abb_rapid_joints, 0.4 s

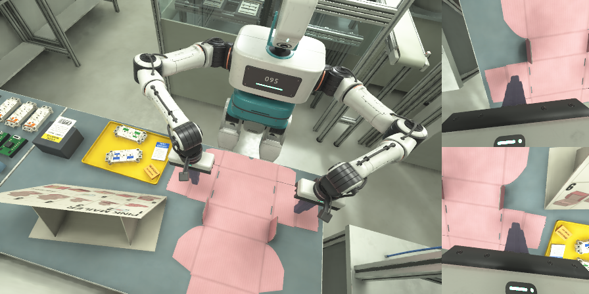R joints 105 33 -98 82 105 -89 48, 527 -164 960, 1 7 -100, 1 -100 -7, 0. L joints 103 38 -93 84 102 -92 47, 524 199 959, 1 -7 -100, 1 -100 7, 0. Torso joints 306. Base. Camera 837 -46 1701, -53 -8 -84, -27 96 8
T_ROB_R: MoveAbsJ [105.5,32.8,-97.7,81.8,105.0,-89.5,47.9], vmax, fine, tool0;
T_ROB_R: g_MoveTo 0.0;
T_ROB_L: MoveAbsJ [102.5,38.2,-93.2,84.1,101.6,-92.4,47.0], vmax, fine, tool0;
T_ROB_L: g_MoveTo 0.0;
Set_torso [305.8];
Set_base [0.0,0.0,0.0];

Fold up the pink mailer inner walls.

T_ROB_R: MoveAbsJ [106.2,50.1,-99.9,95.9,100.8,-91.5,44.4], vmax, fine, tool0;
T_ROB_R: g_MoveTo 0.1;
T_ROB_L: MoveAbsJ [101.8,55.3,-93.9,96.4,97.6,-94.9,42.1], vmax, fine, tool0;
T_ROB_L: g_MoveTo 0.1;
Set_torso [306.7];
